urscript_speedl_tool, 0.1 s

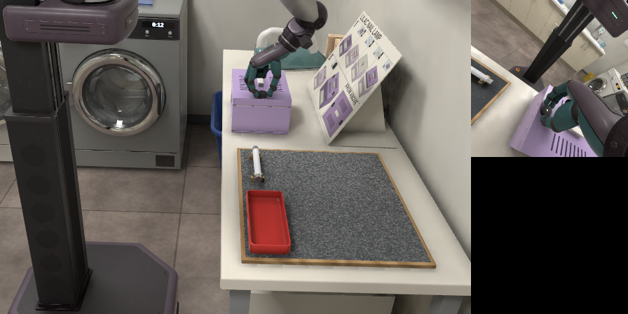R 103 561 1327, 0 100 0, -100 0 -3, 21, tips 15 28 125, 23 65 125, 6 64 126, -10 40 66, -22 39 60. Base. Camera 685, 3 50 86, 100 -5 0

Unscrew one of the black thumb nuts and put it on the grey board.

speedl(in_tool([-0.009, 0.009, 0.002, 0.01, 0.00, -1.16]), a=5)
rq_move(203)
set_thumb([0.000, 0.049, -0.006])
set_index([0.000, 0.017, 0.001])
set_middle([0.003, -0.034, 0.001])
set_ring([0.000, 0.000, 0.000])
set_little([0.000, 0.000, 0.000])
set_base([0.000, 0.000, 0.00])
